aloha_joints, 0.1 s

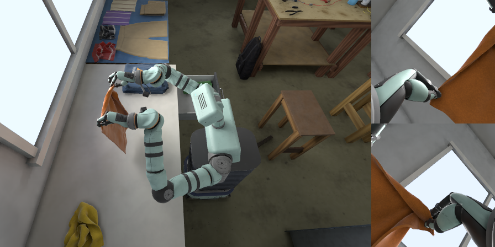R joints 115 52 -40 101 66 -109 90, 616 -105 1287, 77 1 -64, 64 0 77, 0, tips 11 29 105, 18 40 105, 3 43 106. L joints 115 52 -40 99 67 -109 89, 619 105 1287, 76 0 -65, -65 0 -76, 0, tips 10 -41 103, 17 -36 103, 4 -47 108. Torso joints 131. Base. Camera 353 511 1932, -8 -53 -85, -100 5 6
[2.014, 0.909, -0.693, 1.736, 1.161, -1.897, 1.559, 0.00, 0.010, -0.041, 0.103, 0.017, -0.036, 0.103, 0.004, -0.047, 0.108, 2.012, 0.907, -0.694, 1.755, 1.154, -1.900, 1.578, 0.00, 0.011, 0.029, 0.105, 0.018, 0.040, 0.105, 0.003, 0.043, 0.106, 0.131, 0.000, 0.000, 0.000]

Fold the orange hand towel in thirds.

[2.012, 0.910, -0.693, 1.737, 1.161, -1.900, 1.562, 0.00, 0.017, -0.072, 0.084, 0.015, -0.019, 0.092, 0.004, -0.028, 0.097, 2.009, 0.910, -0.694, 1.756, 1.154, -1.898, 1.574, 0.00, 0.018, 0.065, 0.084, 0.015, 0.017, 0.092, 0.005, 0.028, 0.097, 0.131, 0.000, 0.000, 0.001]
